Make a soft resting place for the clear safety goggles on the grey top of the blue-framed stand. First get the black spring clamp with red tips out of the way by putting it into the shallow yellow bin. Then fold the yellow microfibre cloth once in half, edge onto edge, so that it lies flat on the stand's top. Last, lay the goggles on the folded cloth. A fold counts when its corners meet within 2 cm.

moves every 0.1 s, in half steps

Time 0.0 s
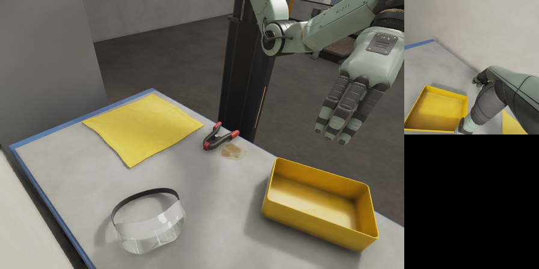C539 R578561342500600500433500426115t519487648i527625649m505626650r484626645e565550434

hold
Rm500498500
Ri497500500m500477498r500488501
Ri495500500m501448482r500451492
Ri493500499m502435455r502429465
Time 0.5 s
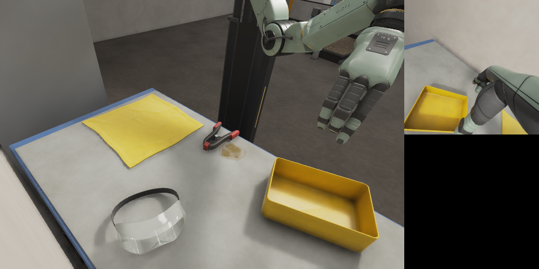C539 R577561342500600500433500426100t519487648i524625649m506588641r483594644e565550434

Rm502451449r503438437
Rm502478463r503470443
R500500500
Rm501498492r500500491
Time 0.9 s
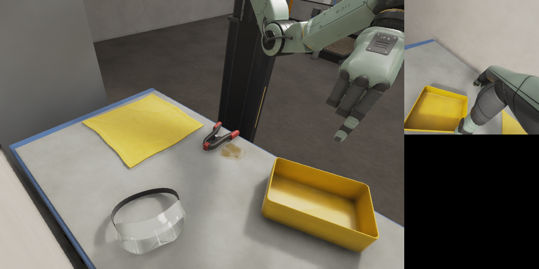C539 R578561342500600500433500426081t520487647i520621650m508553595r486548581e565550434

Ri499500500m500500494r500500498
R489508513500490500500t500503501i500497500
R471522532500476500500t500507501i500494500
R451538550500464500500t500510501i500491500
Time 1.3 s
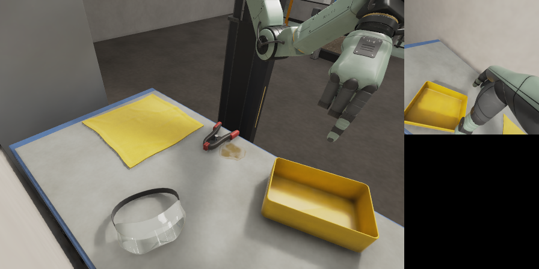C539 R573564347500600500443500418073t520492649i520615650m508553590r486548580e562554438

R438548562500454500500t500511501i500496500
R433554571500446500500t500510500i500495500
R431556574501442498500t500504500i500496500
R429558576501442498500t500503500
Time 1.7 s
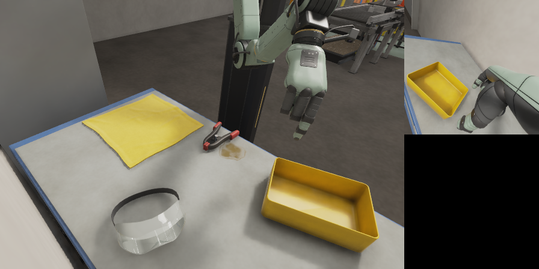C539 R560575360500600500476499403060t520502649i520610650m508553590r486548580e546571456

R425560579502440501500t500501500
R423562580502440501500t500509500i500492500m500500497r500500497
R425560579501440498500t500501500i499500500m500499500r500500499
R429560576503440499500i500502500
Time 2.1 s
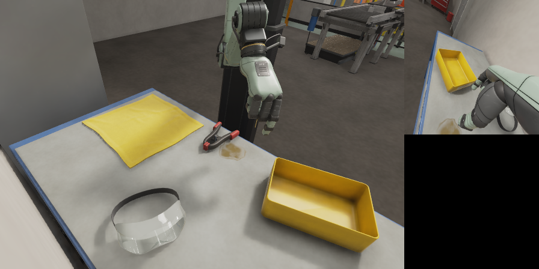C539 R542589380500600499528499404053t520506649i519605650m508552589r486548578e534580477

R429558574503442499500t500497500i500504500m500500501r500500502
R430558572503444499500r500500501
R430558572502444501500
R433556569502446501500
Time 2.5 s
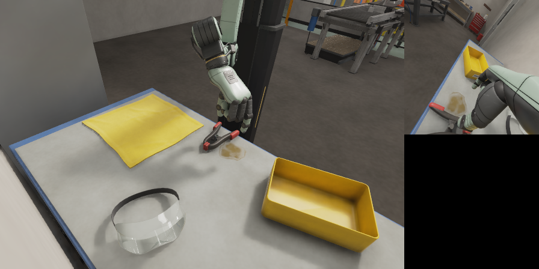C539 R527602396500600498566499425057t520504649i520608650m508553589r486548580e529582488

R445544556504458501500
R459532540504470501500
R480518520504482501500
hold
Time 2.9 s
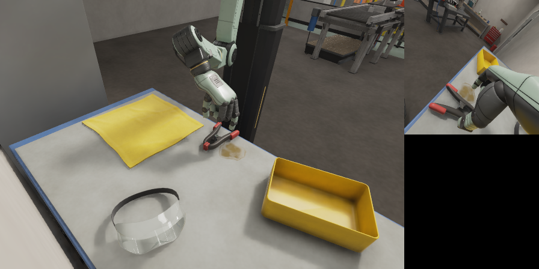C539 R520607403500600499580499439057t520504649i520608650m508553589r486548580e527582490

hold
R507518498504498501500
R513538499504496501500
R511550498502496501500
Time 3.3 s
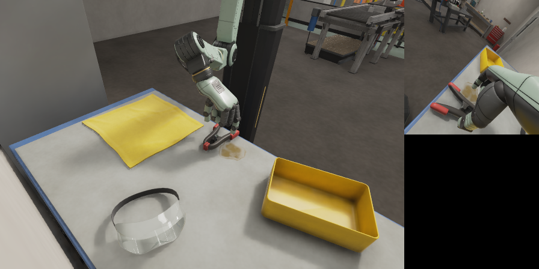C539 R521612403499600501581501441057t520504649i520608650m508553589r486548580e528582490

R503552497
R500546500
R499536502
R500528500
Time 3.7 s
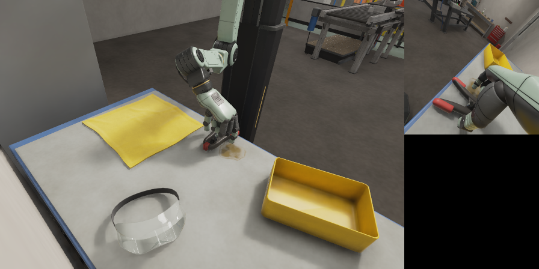C539 R521622403499600501581501441057t520504649i520608650m508553589r486548580e529583492

R500524500
R502514501
hold
R500500500
hold
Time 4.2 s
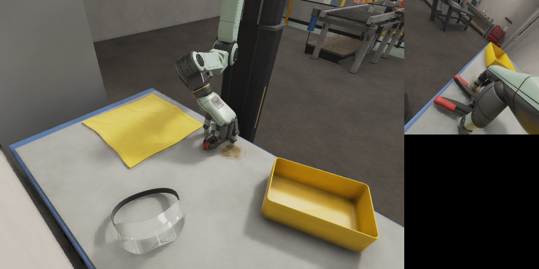C539 R522625403499600501581501441057t520504649i520608650m508553589r486548580e529583493

Ri500499500
Rt500503500i500496500
hold
Rt500503500i500496500
Rt500503500i500496500
Rt500503500i500496500
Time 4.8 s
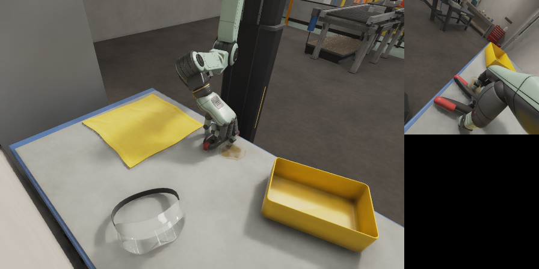C539 R522625403499600501581501441051t520507649i520603650m508553589r486548580e529583493

Rt500503500i500496500
Rt500503500i500496500
Rt500503500i500496500
Rt500503500i500496500
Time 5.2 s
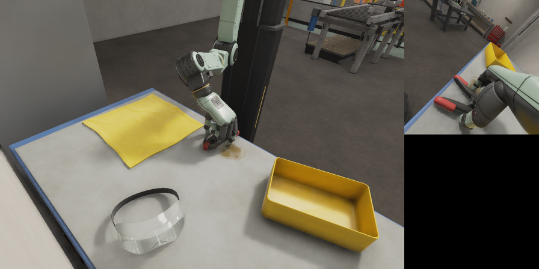C539 R522625403499600501581501441046t520511649i520598650m508553589r486548580e529583493

Rt500504500i500495500
Ri500495500
Rt500504500i500495500
Rt500499500i500495500
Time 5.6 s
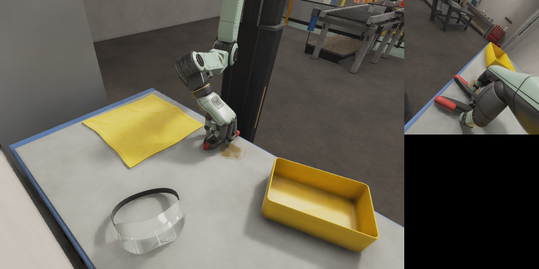C539 R522625403499600501581501441039t520514649i520592650m508553589r486548580e529583493

Ri500495500
Rt500503499i500497499
Rt500512499i501490498m500500498r500500497
Rt501520498i502484497m500500496r500500496
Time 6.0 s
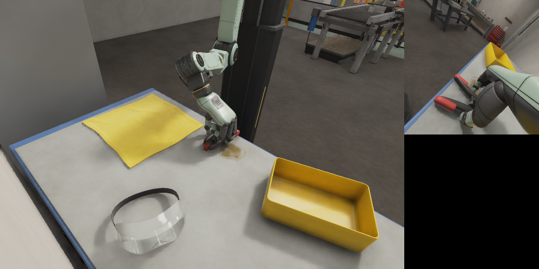C539 R522625403499600501581501441037t520515649i520589650m508553588r486548578e529583493

Rt501520498i502482497
Rt501520497i502480496m500500496r500500497
Rt501520497m500500496r500500497
Rm500500496r500500497
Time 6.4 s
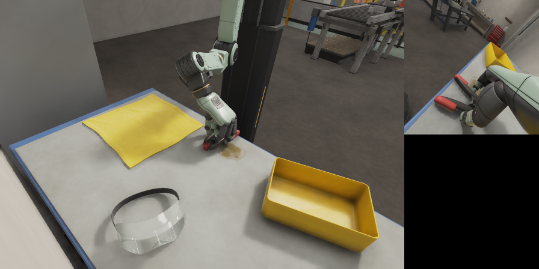C539 R522625403499600501581501441036t520516649i519589650m508553583r486549574e529583493

Rm500500496r500501497
R500494500m500500496r500501497
R500468500
R500438500m500500497r500501497
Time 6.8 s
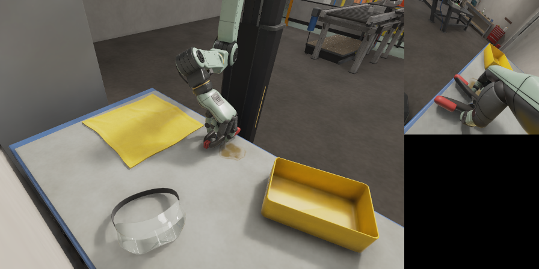C539 R522620403499600501581501441035t520516648i519589650m508553578r486550571e529583492

R500416500
R501406498501500498500m500501498r500501497
R509408486501502498500
R521416474502508501500
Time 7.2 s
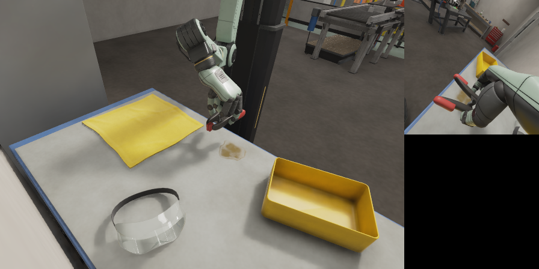C539 R523601401500600500580501440036t520516648i519589650m508554576r486551568e527582487

R533442457502530501500
R545468444501554498500
R557488434499564497500
R562498425498564499500
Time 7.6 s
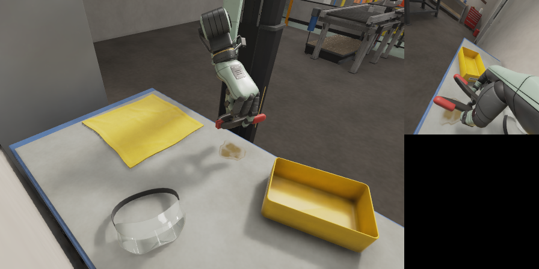C539 R534594388500600502550502414036t520516648i519589650m508554576r486551567e529581483

R565500420497564501500
R565502420497562501500
R564502422496562500500
R561500423496562500500
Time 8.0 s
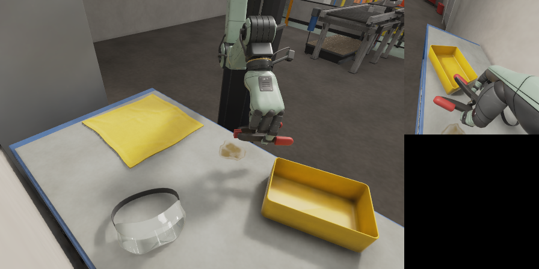C539 R548595370501600502505501400036t520516648i519589650m508554576r486551567e535580476

R561500423497562501500
R564502422497562501500
R562502425497560501500
R557502429497558501500
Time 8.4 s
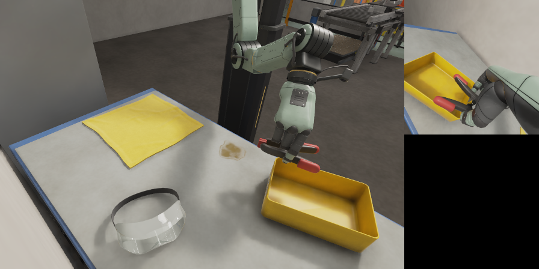C539 R562595354501600501459501409036t520516648i519589650m508554576r486551567e546573460

R550502436497556503500
R543502448497556503500
R536508456497546501500
R529522464500524500500
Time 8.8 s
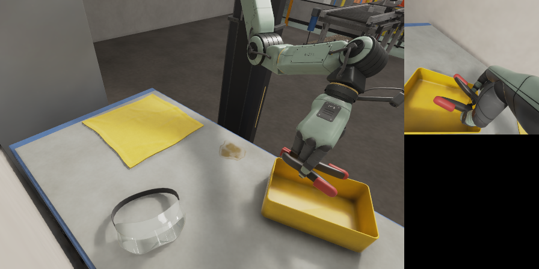C539 R571597342500600500429500430036t520516648i519589650m508554576r486551567e557562446

R521524474
R511514487
hold
hold
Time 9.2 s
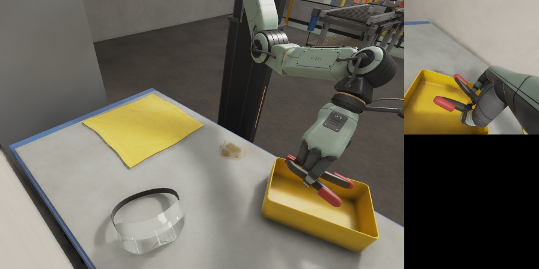C539 R573600340500600500428500430036t520516648i519589650m508554576r486551567e560559442

hold
R498520499
R498542499
R497556501
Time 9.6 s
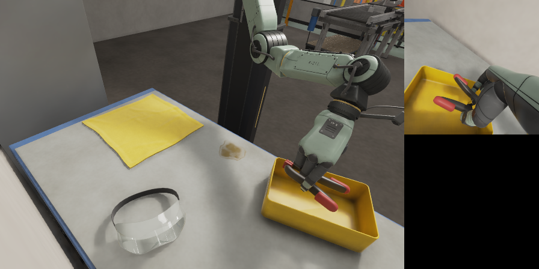C539 R573606340500600500428500430036t520516648i519589650m508554576r486551567e559560443

R497558501
R499558502
R499554502
R499542502
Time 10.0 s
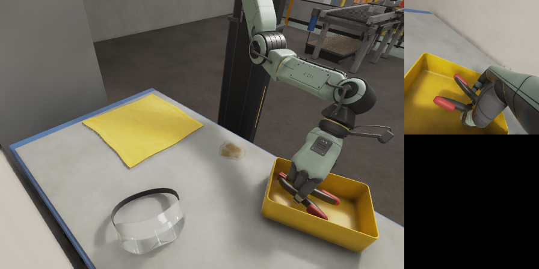C539 R573617340500600500428500430036t520516648i519589650m508554576r486551567e559561444

R500530500
R500522500
R500516500
R499508502
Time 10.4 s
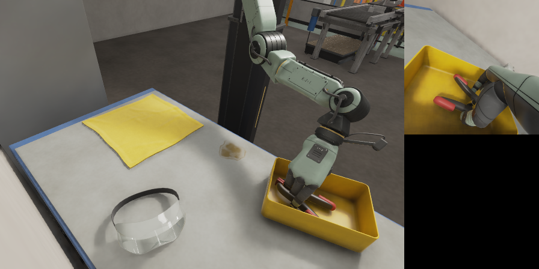C539 R573623340500600500428500430036t520516648i519589650m508554576r486551567e559560444

R500502500t500515499i502485498r500501500
Rt500505500i501495500
Rt500499500i500501500r500499500
Rr500499500
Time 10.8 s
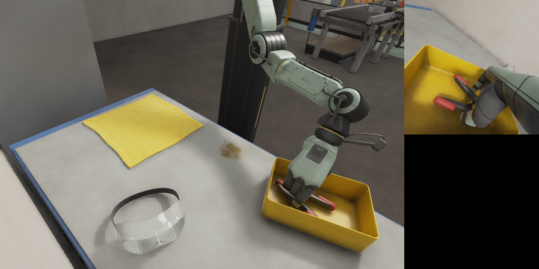C539 R573623340500600500428500430038t519515649i519590650m508554576r486551567e559561444

Rt500499500i500501500
hold
Rt500497500i500502500
Rt500495500i500509500m500499504r500499503
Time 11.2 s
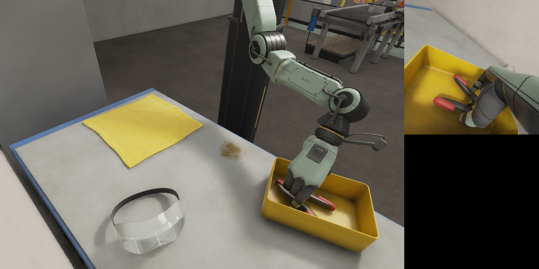C539 R573623340500600500428500430041t519513649i519592650m508554576r486550567e559561444

Rm500499508r500499506
Rt500498500m500498509r500497508
Rt500501500m500500507r500499507
Rt500502500m500500505r500500506
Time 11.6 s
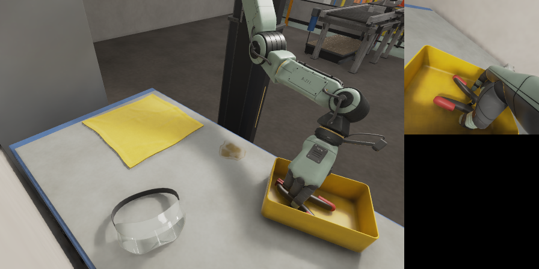C539 R573623340500600500428500430047t519510649i519600650m508552586r486548576e559561444

Rt500502500m500501504r500501504
hold
hold
R500470500r500500501
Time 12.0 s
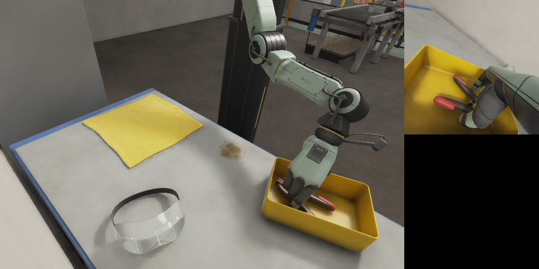C539 R573623340500600500428500430046t519511649i519600650m508553589r486549579e559561444

R497438501
R495418507
R487416517499502502500t500502500i500499500
R469430537497512501500t500505500i500495500
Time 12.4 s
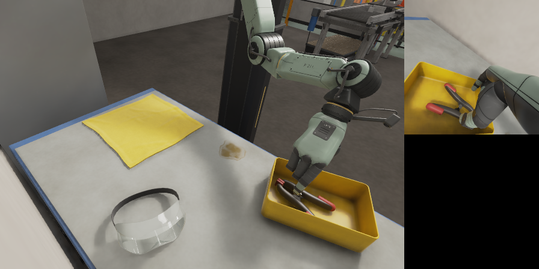C539 R571605342500600498427499431045t519512649i519600650m508553589r486549580e558562445

R450454564496524499500t500509500i500492500
R434478584494532498500t500511500i500489500
R425494598494536498500t500504500i501496500r500500499
R421502603494538498500t500499500i500499500r500499500
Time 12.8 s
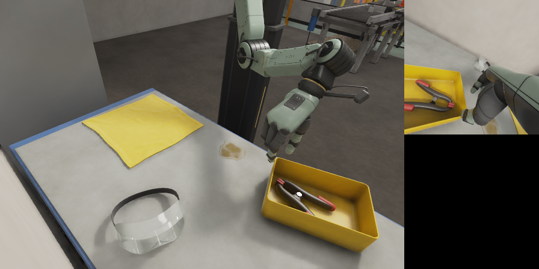C539 R556601361501600493413498451031t519521649i520591650m508553589r486549579e552571458

R419502602494538500500t500499500i500498500
R417502601494538500500i500498500r500500501
R416502599494538498500t501508499i501491499m500500498r500501498
R410504592494540498500t500501500i500498500m500500501r500501500
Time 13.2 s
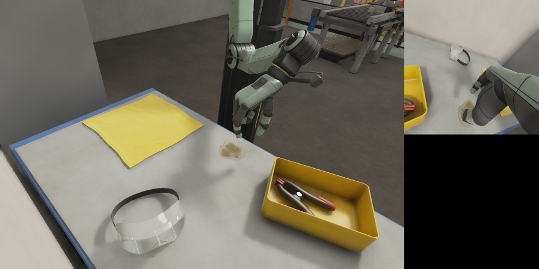C539 R538601382501599486403498477027t520523648i520586650m508553588r486549579e543579475

R404504585494544500500m500500501
R397502579489546502500t499500500
R392502570486548503500
R387504556487550506500t500502500
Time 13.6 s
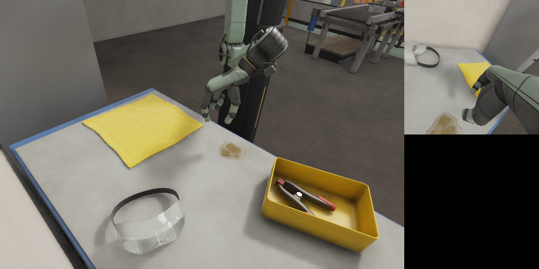C539 R518601397496597478400498508028t519523648i520588650m508553590r486549580e537582488

R382502541489552507500
R379502525491552507500
R377504513491552507500
R384506507486556510500
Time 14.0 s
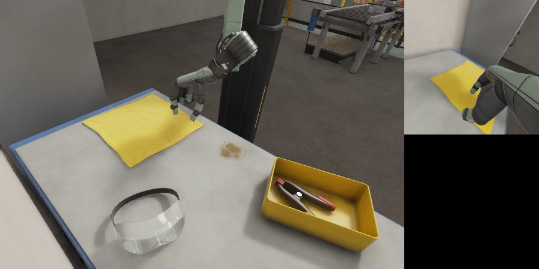C539 R488602403481595473413497550027t519524649i520588650m508553590r486549580e533582487

R397510508483556511500
R415524504492540505500
R435538503502522501500
R459548502506510500500
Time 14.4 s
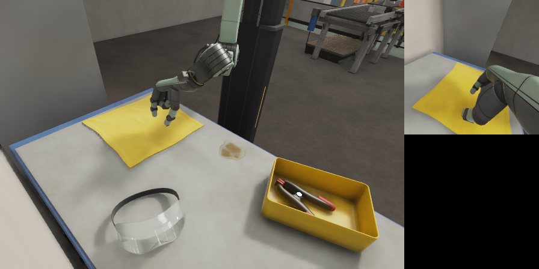C539 R470608404473593476429497570027t519524649i520588650m508553590r486549580e529581480

R481548499507502498500
R494530500
hold
hold
